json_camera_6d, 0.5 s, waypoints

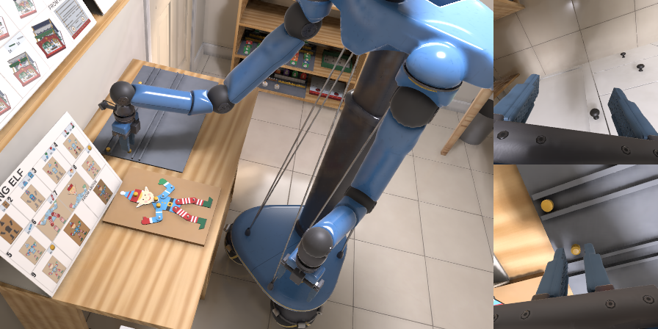R -413 -71 1452, -13 67 73, 30 -68 67, 25. L 142 345 1200, -15 68 72, 77 54 -35, 94. Base. Camera 1120, 13 -66 -74
{"right": {"position": [-0.413, -0.071, 1.452], "rotation": [-0.946, -0.307, 0.106, 0.295, -0.680, 0.671], "gripper": 0.025}, "left": {"position": [0.142, 0.345, 1.200], "rotation": [0.623, -0.499, 0.603, 0.768, 0.539, -0.347], "gripper": 0.094}, "base": [0.000, 0.000, 0.000]}

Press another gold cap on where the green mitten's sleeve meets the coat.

{"right": {"position": [-0.414, -0.054, 1.469], "rotation": [-0.946, -0.307, 0.106, 0.295, -0.680, 0.671], "gripper": 0.025}, "left": {"position": [0.142, 0.345, 1.200], "rotation": [0.623, -0.499, 0.603, 0.768, 0.539, -0.347], "gripper": 0.094}, "base": [0.000, 0.000, 0.000]}
